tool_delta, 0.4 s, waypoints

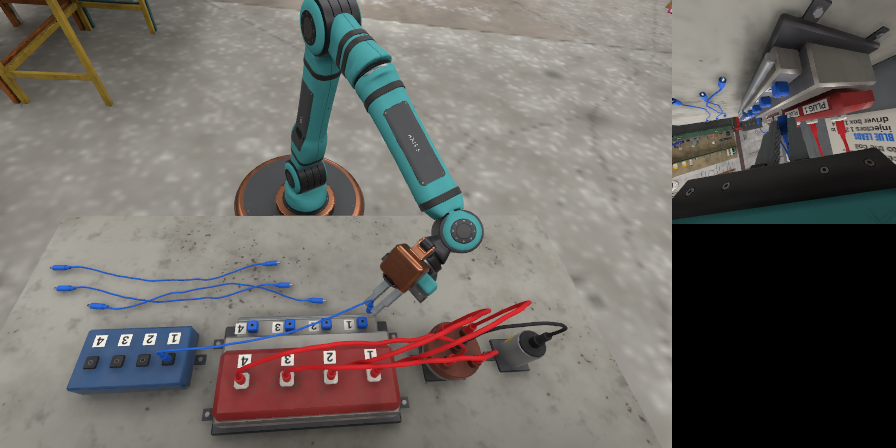R 123 605 243, -72 44 -54, 60 0 -80, 12. Base. Camera 720, 6 81 59, 100 -8 0

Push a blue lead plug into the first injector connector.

R498503518500496499489 B500500500
